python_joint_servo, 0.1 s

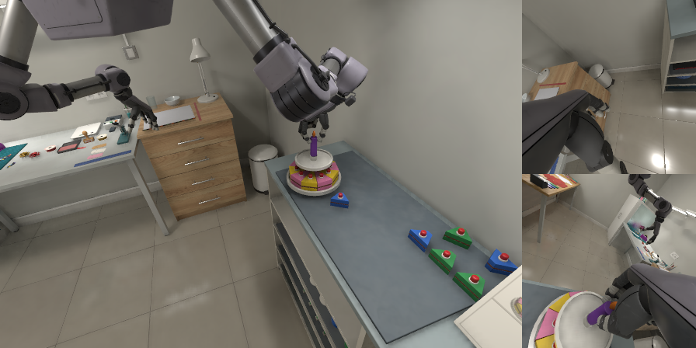R joints -6 37 99 72 -100 -101, 305 -374 194, -1 0 -100, -35 94 0, 19, tips 15 29 125, 22 62 126, 5 63 126, -11 40 66, -27 37 59. L joints -46 13 135 6 -72 6, 167 305 213, -33 4 -94, -94 5 34, 96, tips 15 12 123, 26 -105 124, 5 -106 125, -16 -106 122, -40 -102 103. Torso joints 718. Base. Camera -419 -599 604, 69 43 -58, 46 -88 -11
right.servo_j([-0.104, 0.637, 1.733, 1.264, -1.753, -1.761])
right.gripper.move(0.019)
right.move_thumb(0.015, 0.029, 0.125)
right.move_index(0.022, 0.062, 0.126)
right.move_middle(0.005, 0.063, 0.126)
right.move_ring(-0.011, 0.040, 0.066)
right.move_little(-0.027, 0.037, 0.059)
left.servo_j([-0.801, 0.222, 2.362, 0.101, -1.250, 0.102])
left.gripper.move(0.096)
left.move_thumb(0.015, 0.012, 0.123)
left.move_index(0.026, -0.105, 0.124)
left.move_middle(0.005, -0.106, 0.125)
left.move_ring(-0.016, -0.106, 0.122)
left.move_little(-0.040, -0.102, 0.103)
torso.move(0.718)
base.move(0.000, 0.000, 0.000)

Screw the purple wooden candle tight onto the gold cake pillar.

right.servo_j([-0.264, 0.764, 1.826, 1.371, -1.377, -1.441])
right.gripper.move(0.001)
right.move_thumb(0.016, 0.045, 0.120)
right.move_index(0.021, 0.057, 0.123)
right.move_middle(0.005, 0.054, 0.122)
right.move_ring(-0.011, 0.040, 0.063)
right.move_little(-0.027, 0.037, 0.057)
left.servo_j([-0.801, 0.220, 2.362, 0.100, -1.250, 0.100])
